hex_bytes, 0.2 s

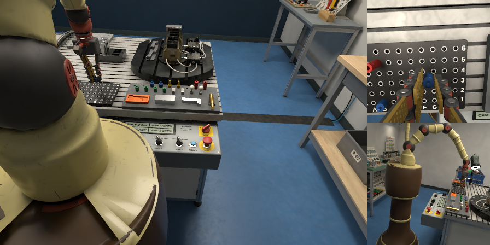R -384 521 862, 1 100 0, 100 -1 -2, 18. Base. Camera 1505, 3 67 74, 100 -4 0

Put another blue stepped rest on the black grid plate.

77E5CE80C800800800FF1800800800
